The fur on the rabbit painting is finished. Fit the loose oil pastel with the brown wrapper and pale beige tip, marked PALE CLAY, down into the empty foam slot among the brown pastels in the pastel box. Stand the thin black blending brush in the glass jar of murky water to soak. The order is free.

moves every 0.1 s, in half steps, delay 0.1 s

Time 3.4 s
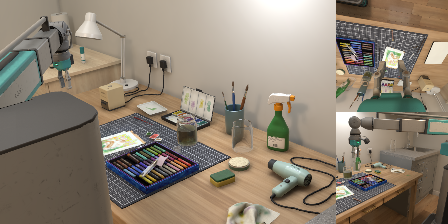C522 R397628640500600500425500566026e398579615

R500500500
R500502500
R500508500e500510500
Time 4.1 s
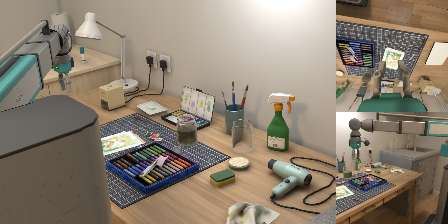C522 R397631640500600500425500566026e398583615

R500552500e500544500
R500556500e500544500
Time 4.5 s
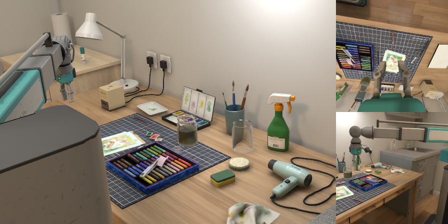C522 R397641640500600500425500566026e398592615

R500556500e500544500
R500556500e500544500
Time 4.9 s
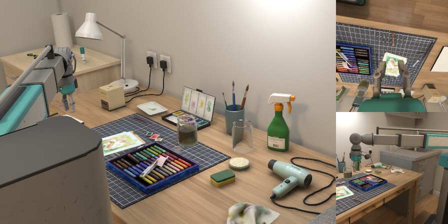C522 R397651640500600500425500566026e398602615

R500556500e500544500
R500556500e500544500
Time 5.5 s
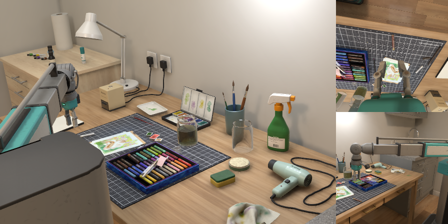C522 R397666640500600500425500566026e398617615

R500558498e500544500
R500556498e500544500
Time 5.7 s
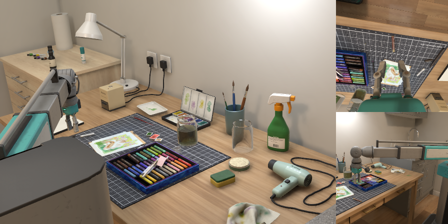C522 R397671640500600500425500566026e398622615

R500556500e500544500
R500556500e500544502
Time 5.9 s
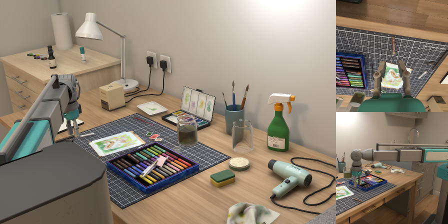C522 R397676640500600500425500566026e398627615

R500556500e500544500
R500552500e500544500
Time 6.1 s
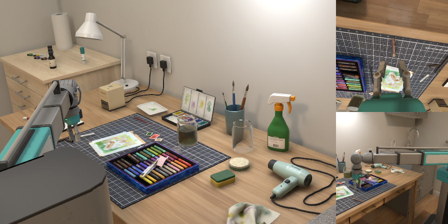C522 R397681640500600500425500566026e398632615

R500546500e500544500
R500534500e500534500
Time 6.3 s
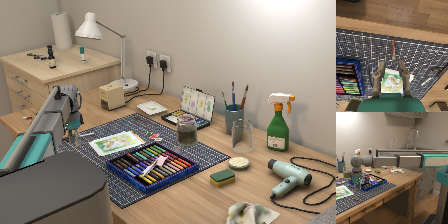C522 R397686640500600500425500566026e398637615

R500518500e500520500
R500506500
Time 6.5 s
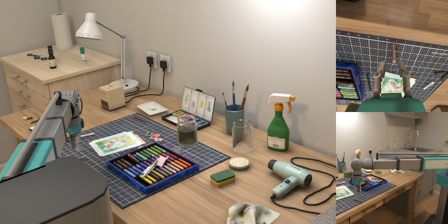C522 R397690640500600500425500566026e398642615

hold
hold
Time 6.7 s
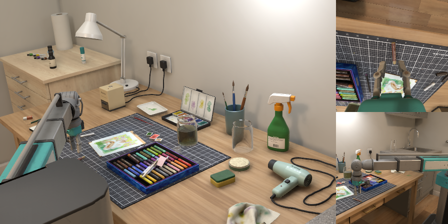C522 R397691640500600500425500566026e398642615

hold
R497500504
R494500509500498500500
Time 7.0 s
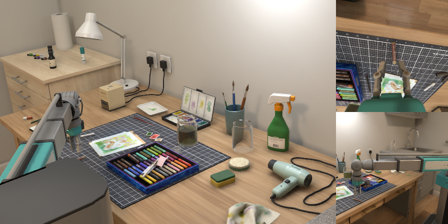C522 R397691640500600500425500566026e398642615

hold
R500500502500498500500
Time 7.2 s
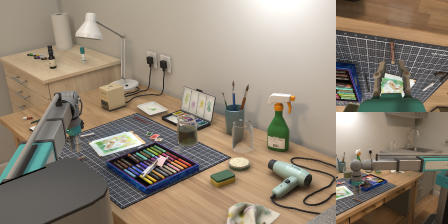C522 R397691641500600500424500565026e397642616

R500498500
hold
R500500500
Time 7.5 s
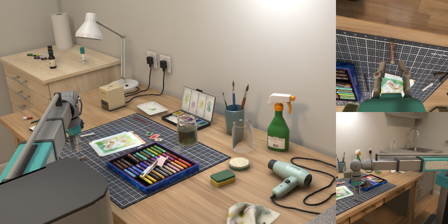C522 R397691641500600500424500565026e397642616

R500510500e500510500
R500526500e500526500
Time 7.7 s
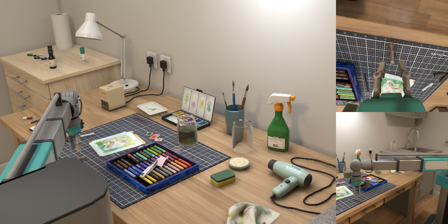C522 R397691641500600500424500565026e397642616

R500540500e500538500
R500546500e500544500
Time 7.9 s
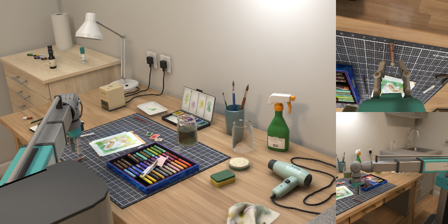C522 R397696641500600500424500565026e397647616

R500542500e500542500
R500530500e500530500
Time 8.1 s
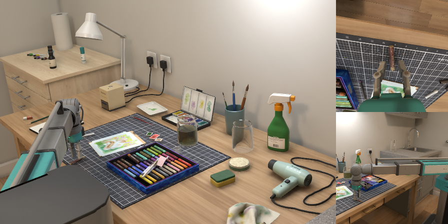C522 R397700641500600500424500565026e397650616

hold
hold
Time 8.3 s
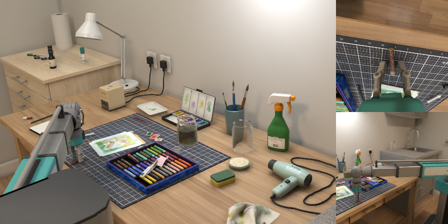C522 R397703641500600500424500565026e397654616

hold
hold
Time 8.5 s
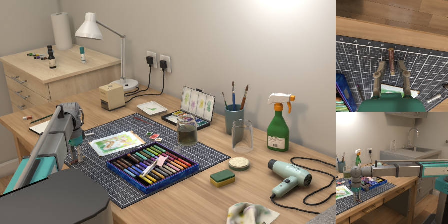C522 R397702641500600500424500565026e397654616

R500500500500500500474
hold
hold
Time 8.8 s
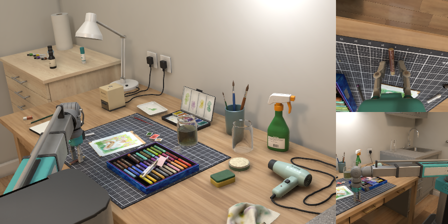C522 R397702641500600500424500565026e397654616

hold
hold
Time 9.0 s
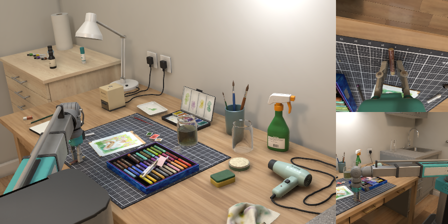C522 R397702641500600500424500565015e397654616

hold
hold
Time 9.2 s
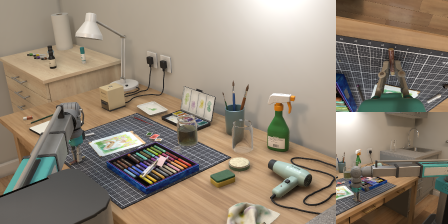C522 R397702641500600500424500565011e397654616

hold
hold
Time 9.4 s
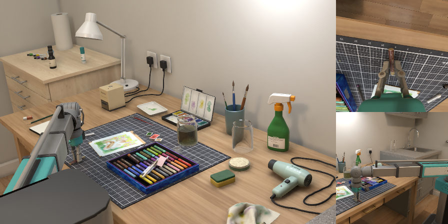C522 R397702641500600500424500565010e397654616

hold
R500498500
R500486500e500486500
